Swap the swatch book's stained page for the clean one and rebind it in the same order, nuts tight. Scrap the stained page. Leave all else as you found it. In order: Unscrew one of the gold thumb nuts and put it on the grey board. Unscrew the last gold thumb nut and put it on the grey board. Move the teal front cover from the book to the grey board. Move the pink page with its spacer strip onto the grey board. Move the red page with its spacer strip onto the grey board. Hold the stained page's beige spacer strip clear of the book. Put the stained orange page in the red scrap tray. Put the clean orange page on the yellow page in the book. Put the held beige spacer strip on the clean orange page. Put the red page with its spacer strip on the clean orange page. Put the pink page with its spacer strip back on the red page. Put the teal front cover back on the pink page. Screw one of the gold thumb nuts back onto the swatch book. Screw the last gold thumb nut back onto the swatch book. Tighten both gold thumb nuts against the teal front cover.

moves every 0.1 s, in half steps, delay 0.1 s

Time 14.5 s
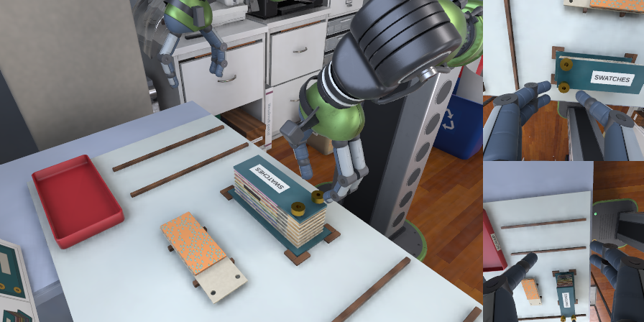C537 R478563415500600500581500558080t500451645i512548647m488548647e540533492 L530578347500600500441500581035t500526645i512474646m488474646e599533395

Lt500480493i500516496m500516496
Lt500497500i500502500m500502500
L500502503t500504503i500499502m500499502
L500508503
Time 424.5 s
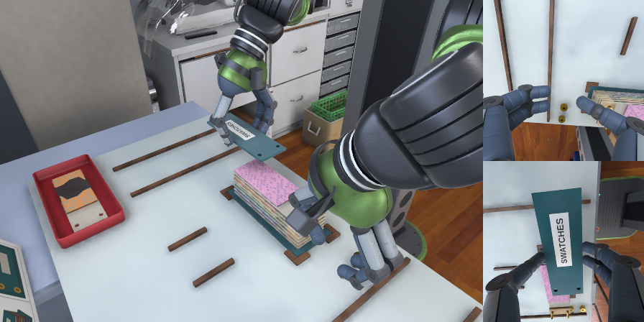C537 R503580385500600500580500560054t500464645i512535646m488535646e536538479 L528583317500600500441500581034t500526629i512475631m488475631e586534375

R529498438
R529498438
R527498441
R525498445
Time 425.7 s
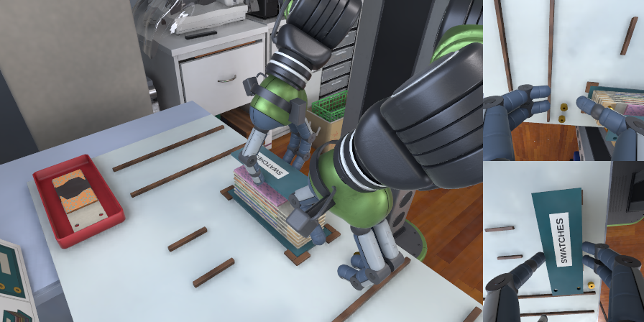C537 R515581359499600500581500559054t500464645i512535646m488535646e536533456 L528583317500600500441500581034t500526629i512475631m488475631e586534375

hold
hold
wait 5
R501500501
R501502501
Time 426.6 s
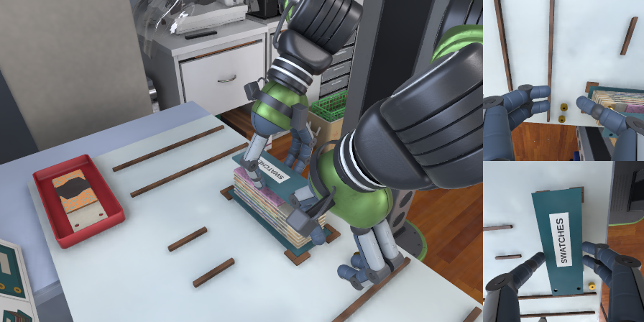C537 R515582359499600500581501559054t500464645i512535646m488535646e536533455 L528583317500600500441500581034t500526629i512475631m488475631e586534375

R503502500
R501504501
R501506501
R500508503
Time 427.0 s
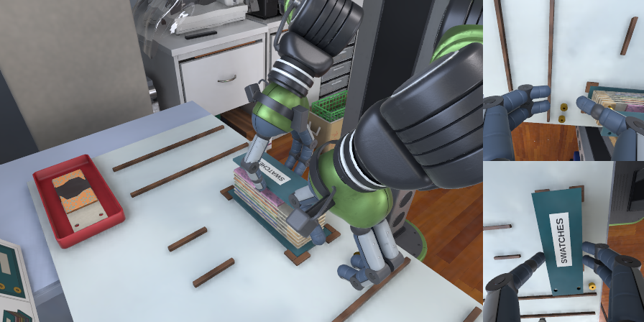C537 R515583358499600500581501559054t500464645i512535646m488535646e536533455 L528583317500600500441500581034t500526629i512475631m488475631e586534375

R500510503
R500510503
hold
hold
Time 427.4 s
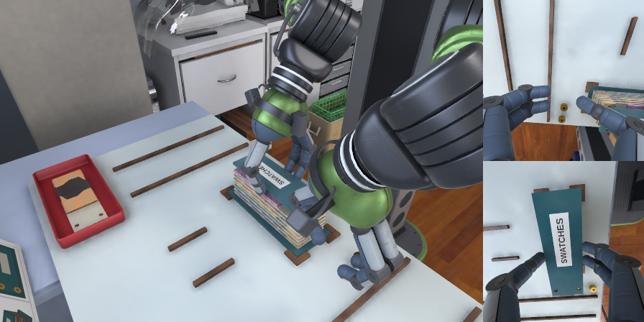C537 R515585358499600500581500559054t500464645i512535646m488535646e536533455 L528583317500600500441500581034t500526629i512475631m488475631e586534375

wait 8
R500500503
R500504503
R500506503
R501506501
R501506501
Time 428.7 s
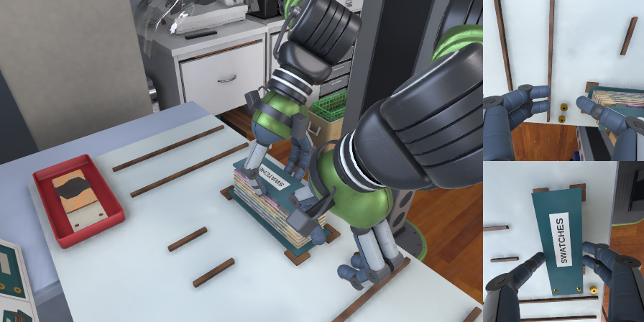C537 R515586358499600500581501559054t500464645i512535646m488535646e536533455 L528583317500600500441500581034t500526629i512475631m488475631e586534375

R501506501
hold
hold
hold
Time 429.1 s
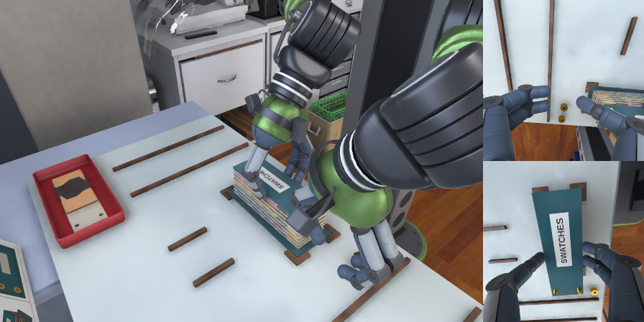C537 R515587358499600500581501559054t500464645i512535646m488535646e536533455 L528583317500600500441500581034t500526629i512475631m488475631e586534375

hold
Rt500506499
Rt500503500i500498500m500498500
Rt500499500i500501500m500501500
Rt500498500i500502500m500502500
Rt500497500i500503500m500503500
Rt500496500i500504500m500504500
Rt500494500i500506500m500506500
hold
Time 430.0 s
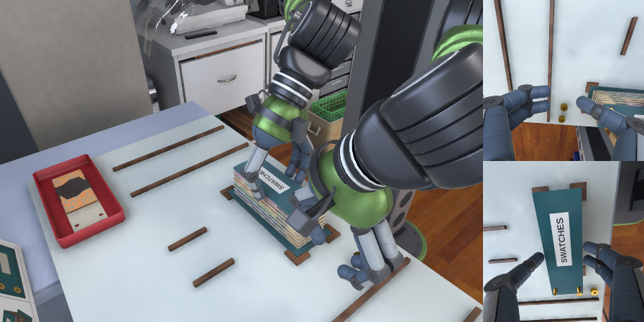C537 R515587358499600500581501559060t500461645i512538646m488538647e536533455 L528583317500600500441500581034t500526629i512475631m488475631e586534375

hold
hold
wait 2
R499494504
R499488504
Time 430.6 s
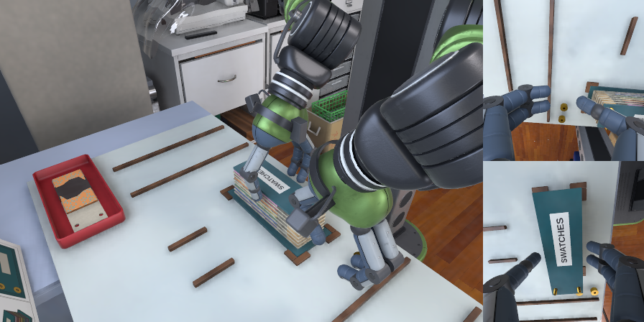C537 R515587358499600500581501559069t500456645i512543646m488543647e536533455 L528583317500600500441500581034t500526629i512475631m488475631e586534375

R497478508
R496474513500498500500
R491474517500492500500
R487482524500486500500
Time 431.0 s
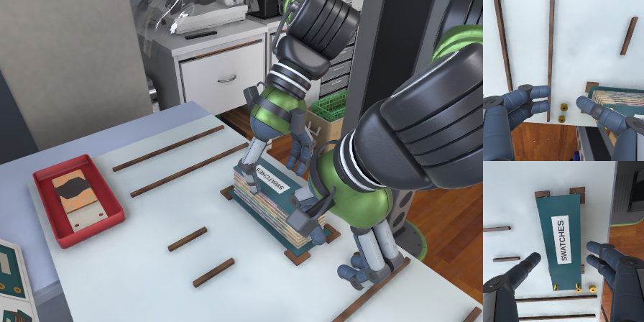C537 R515584359499600500580501560069t500456645i512543646m488543647e536533456 L528583317500600500441500581034t500526629i512475631m488475631e586534375

R483490528500480500500
R481496529501478499500
R484498524500482497500
R488500520500486500500
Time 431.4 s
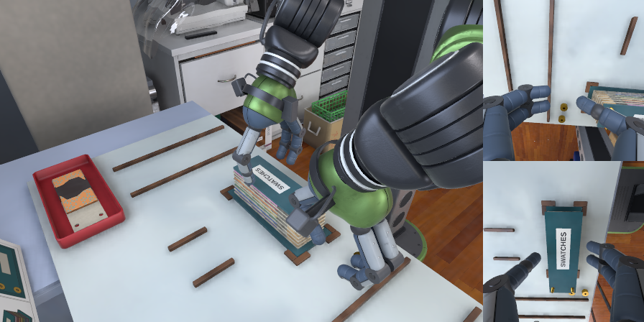C537 R512582364500600500573500569069t500456645i512543646m488543647e535535461 L528583317500600500441500581034t500526629i512475631m488475631e586534375

hold
R498498507500496500500
hold
R500498503
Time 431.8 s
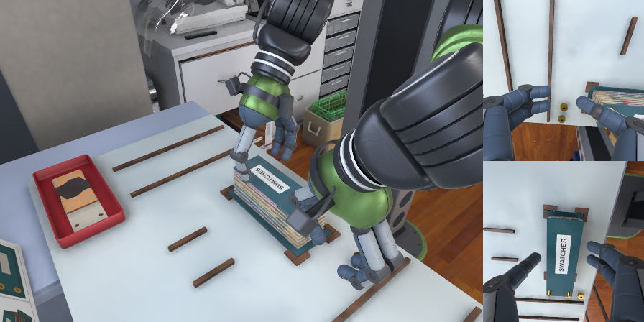C537 R510582365500600500569500572069t500456645i512543646m488543647e535535463 L528583317500600500441500581034t500526629i512475631m488475631e586534375

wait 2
R500500503 L500500503
Re500492500 Le499492499
Re500486500 Le500484500
R501500501e500478500 Le500478500
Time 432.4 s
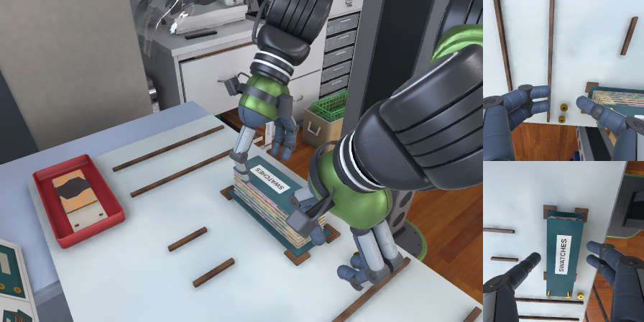C537 R510582365500600500569500572069t500456645i512543646m488543647e535535463 L528583317500600500441500581034t500526629i512475631m488475631e586534375

Re500474500 Le500472500
Re501468501 Le500468500
Re500462503 Le500462500
Re499458501 Le499458499
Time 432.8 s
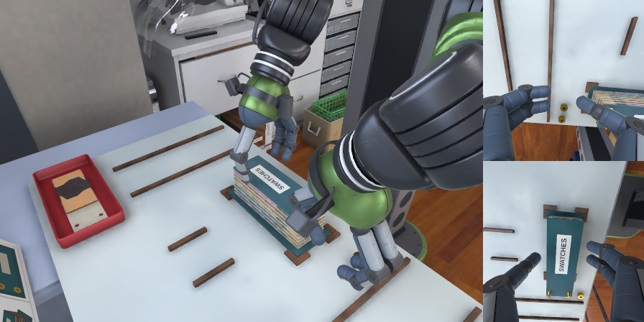C537 R510582365500600500569499572069t500456645i512543646m488543647e535531463 L528583317500600500441500581034t500526629i512475631m488475631e586530375

R500500503e500454500 Le499454499
Re499452499 Le497450497
Re500450497 Le497448494
Re499448496 Le497448494
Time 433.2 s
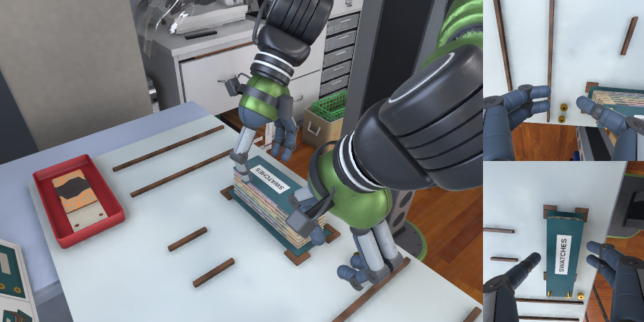C537 R510582365500600500569499572069t500456645i512543646m488543647e535523463 L528583317500600500441500581034t500526629i512475631m488475631e586522375

Re499448496 Le496448493
Re499448493 Le496448493
Re499448493 Le494446491
Re499448490 Le493446490
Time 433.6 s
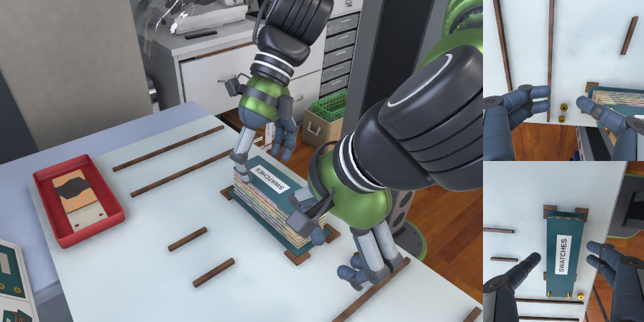C537 R510583365500600500569499572069t500456645i512543646m488543647e534514462 L528583317500600500441500581034t500526629i512475631m488475631e586512374

Re497448489 Le492446489
Re499448487 Le490446487
R500496503e497448486 Le492446486
Re499454487 Le490452487
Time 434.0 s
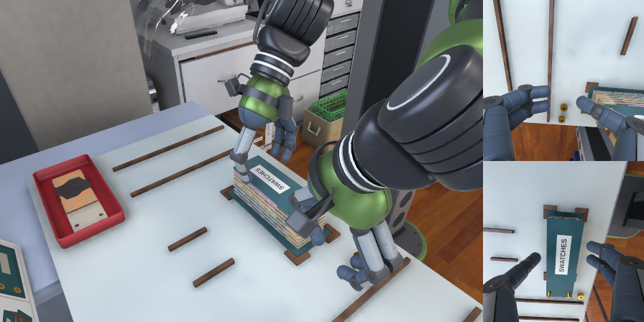C537 R510583365500600500569499572069t500456645i512543646m488543647e534504461 L528583317500600500441500581034t500526629i512475631m488475631e584503372

Re497462489 Le492462489
Re499472490 L501496501e493470490
hold
R501496501
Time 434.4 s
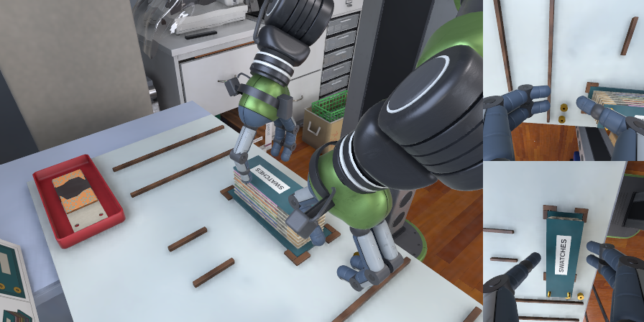C537 R510582365500600500569499572069t500456645i512543646m488543647e534497459 L528583317500600500441500581034t500526629i512475631m488475631e583496370

L500496503
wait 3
R500498503 Lt500501502i500499501m500499501
Lt500510509i500491508m500491508
Lt500527516i500474515m500474515
